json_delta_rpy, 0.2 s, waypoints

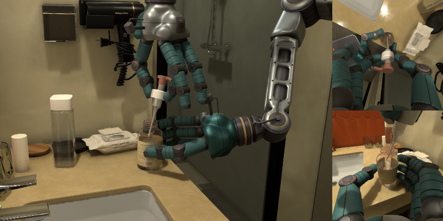R 819 152 65, 88 44 -18, 44 -90 -1, 65, tips 0 -48 231, 37 44 234, 0 45 234, -37 45 234. L 820 121 218, 0 0 -100, 95 -30 0, 40, tips 0 36 232, 37 -124 232, 0 -32 235, -37 -124 232. Camera 401 1000 424, 40 -88 -26, -91 -42 2

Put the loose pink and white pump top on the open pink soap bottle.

{"right": {"position": {"x": 0.0, "y": 1.0, "z": 0.1}, "rotation": {"roll": -0.2, "pitch": -0.5, "yaw": 0.4}, "grip": 0.25, "thumb": {"thumb_x": 0.0, "thumb_y": 20.8, "thumb_z": -4.9}, "index": {"index_x": 0.0, "index_y": -9.7, "index_z": -1.9}, "middle": {"middle_x": 0.0, "middle_y": -11.5, "middle_z": -2.2}, "ring": {"ring_x": 0.0, "ring_y": -12.7, "ring_z": -2.8}}, "left": {"position": {"x": 9.4, "y": 26.3, "z": -19.5}, "rotation": {"roll": -0.8, "pitch": -0.6, "yaw": -0.1}, "grip": 0.12, "thumb": {"thumb_x": 0.0, "thumb_y": -8.9, "thumb_z": -2.5}, "index": {"index_x": 0.0, "index_y": 0.3, "index_z": 0.1}, "middle": {"middle_x": 0.0, "middle_y": 14.7, "middle_z": -4.4}, "ring": {"ring_x": 0.0, "ring_y": 0.1, "ring_z": 0.1}}}
